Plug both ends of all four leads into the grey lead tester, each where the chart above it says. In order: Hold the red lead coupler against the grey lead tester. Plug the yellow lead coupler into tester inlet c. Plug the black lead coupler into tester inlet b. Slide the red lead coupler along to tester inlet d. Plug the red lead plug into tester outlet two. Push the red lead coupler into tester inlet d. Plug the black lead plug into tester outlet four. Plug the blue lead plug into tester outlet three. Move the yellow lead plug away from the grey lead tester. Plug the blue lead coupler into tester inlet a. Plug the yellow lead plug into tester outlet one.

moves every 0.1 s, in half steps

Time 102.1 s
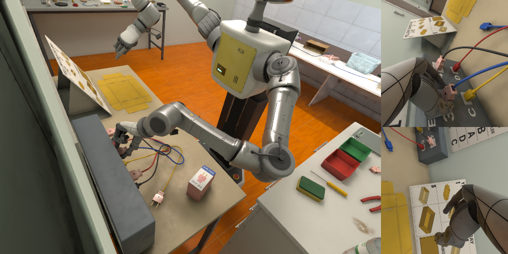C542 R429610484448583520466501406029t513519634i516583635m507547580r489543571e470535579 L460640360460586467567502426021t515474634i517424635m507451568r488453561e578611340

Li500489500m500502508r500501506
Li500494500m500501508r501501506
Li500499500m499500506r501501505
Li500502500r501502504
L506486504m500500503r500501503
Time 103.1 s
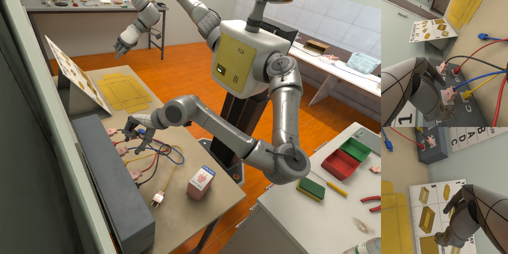C542 R429610484448583520466501406029t513519634i516583635m507547580r489543571e470535580 L473632361463586466570502429032t513483634i517416635m507453580r489456571e589607336

L594506465504486494500
L585512440505484491500
L571528429506484493500
L557550431504488494500
L545566443502490495500
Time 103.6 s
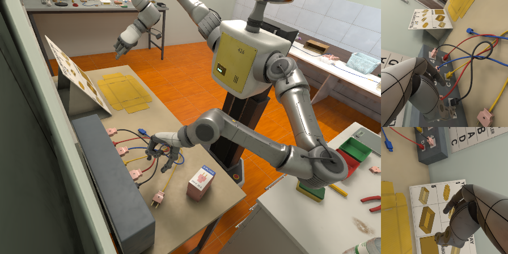C542 R429610484448583520466501406029t513519634i516583635m507547580r489543571e470535579 L494639346471589465579501439032t513483634i517416635m507453580r489456571e611604334

L536570458503492497500
L525560473
L517546484499498498500
L509526491499498498500
hold
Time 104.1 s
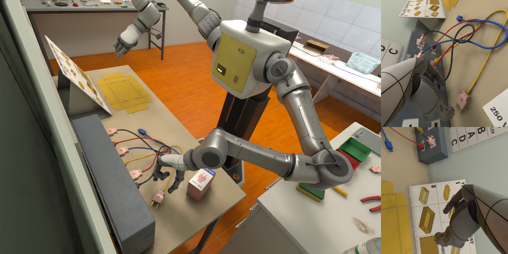C542 R429610484448583520466501406029t513519634i516583635m507547580r489543571e470535579 L500653339475590465581500442032t513483634i517416635m507453580r489456571e618608336

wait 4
L501498502
hold
L501498502
hold
hold
L498512495
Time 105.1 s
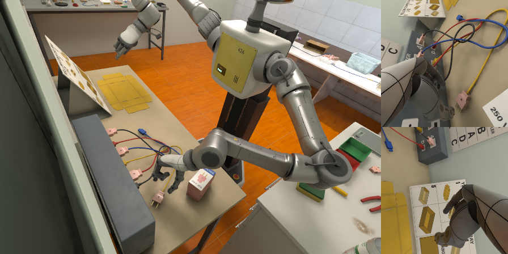C542 R429610484448583520466501406029t513519634i516583635m507547580r489543571e470535579 L500653339475590465581500442032t513483634i517416635m507453580r489456571e618608336

L492528488
L491544484499498503500
L490554483
L495550489
L498538496
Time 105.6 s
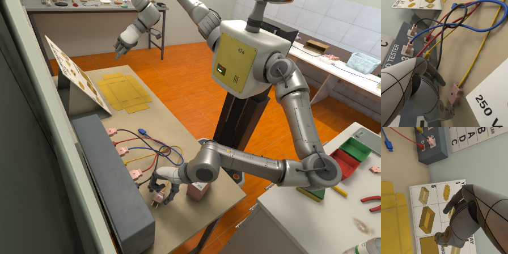C542 R429610484448583520466501406029t513519634i516583635m507547580r489543571e470535579 L497666335475590465582501443032t513483634i517416635m507453580r489456571e616615338

L501528502498498501500
L503522503
L503512503
L501502502
hold
Li500499501
hold
L501498502
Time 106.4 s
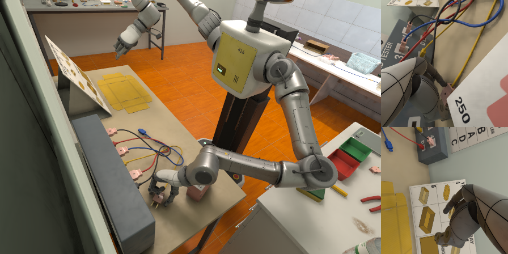C542 R429610484448583520466501406029t513519634i516583635m507547580r489543571e470535579 L497670335475590464582501443032t513483634i516416635m507453580r489456571e616618339

L501496502
hold
hold
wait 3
Lt500498501i500504500
Lt501496501i500506500
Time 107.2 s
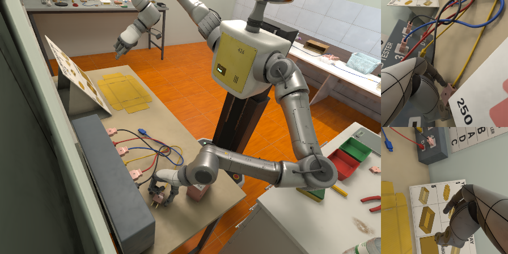C542 R429610484448583520466501406029t513519634i516583635m507547580r489543571e470535579 L497670335475590464582500443032t513483634i516416636m507453580r489456571e616618339

hold
L503500501t501496500i500507500
Lt501496500i500507500
Lt501496500i500507500
Lt501496500i500508499
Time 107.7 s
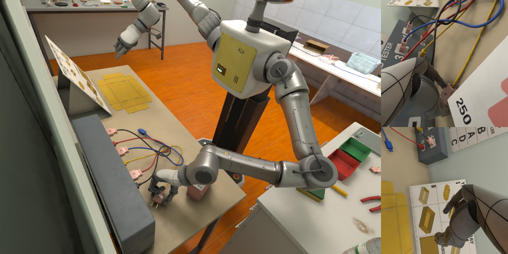C542 R429610484448583520466501406029t513519634i516583635m507547580r489543571e470535579 L497670335475590464582501443021t514476634i516425636m507453580r489456571e616618339

Lt501495500i500508499
Lt500499499i500503499
Lt501482496i502517495m500500498r500500499
Lt504466489i506532487m500500496r500500497
Lt505455481i508542479
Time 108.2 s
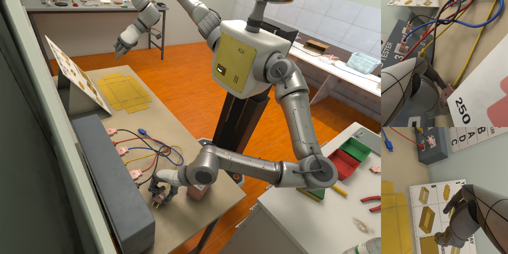C542 R429610484448583520466501406029t513519634i516583635m507547580r489543571e470535579 L498670335475590464582500443017t514474634i516430635m507453579r489456571e616618339

Lt504463486i507535484m500500497r500500497
Lt502471490i505527489m500500497r500500497
Lt501480494i503520493m500500497r500500497
Lt501480495i503519494m500500497r500500497
Lt501480495m500500497r500499497
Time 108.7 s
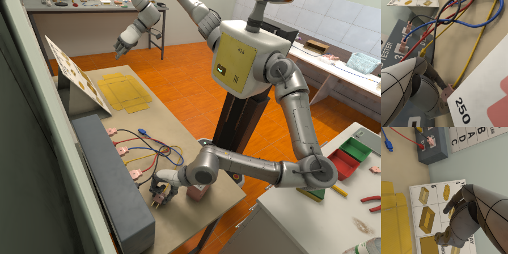C542 R429610484448583520466501406029t513519634i516583635m507547580r489543571e470535579 L498670335475590464582500443016t514474634i516430635m507453573r489456565e616618339

L502492499t501479495m500500497r500499497
L507482497t501479494m500500497r500499497
L516478486500496500500t501479494m500500497
L525482473500488500500t501479494m500499497r500499498
L534488463500480500500t501479495
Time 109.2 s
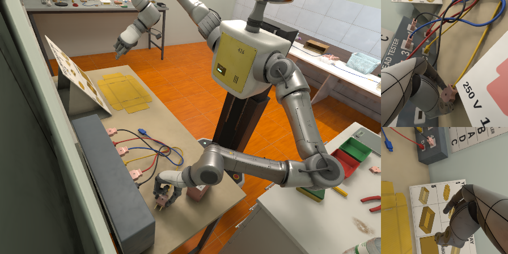C542 R429610484448583520466501406029t513519634i516583635m507547580r489543571e470535579 L501666331477590462586500449017t515474634i516430635m507452568r489454561e619615339

L541494454500474500500t501479495m500499499r500499499
L543496448500470500500t501479495
L543500448500468500500t501479494
L541502454498472501500t501474492i504523491
L535504460498476501500t502470490i505527489
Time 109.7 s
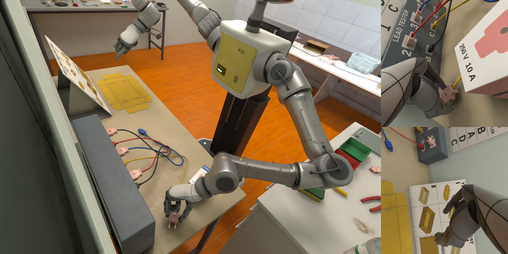C542 R429610484448583520466501406029t513519634i516583635m507547580r489543571e470535579 L512666319487590458596501471017t515474634i516430635m507452568r489454560e627616341

L526510471500480500500t503466488i506531487
L517516479500486500500t502473492i504524491m500499499r500499499
L509514490497492499500t501480494i503519494
L504506498t501479494
Lt501479494r500500501
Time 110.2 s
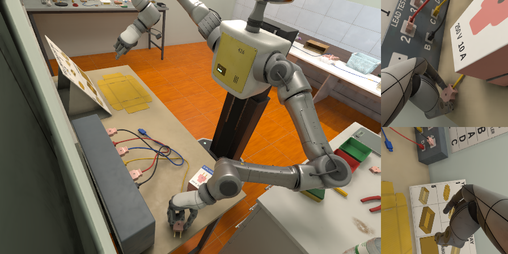C542 R429610484448583520466501406029t513519634i516583635m507547580r489543571e470535579 L516669313492590457598500482017t515474634i517430635m507451567r489453559e630619343

L501498502t501479494m500501501
Lt501479495
Lt500489498i501510498
Lt500501500i500501500m500499499r500500499
Li500499500
hold
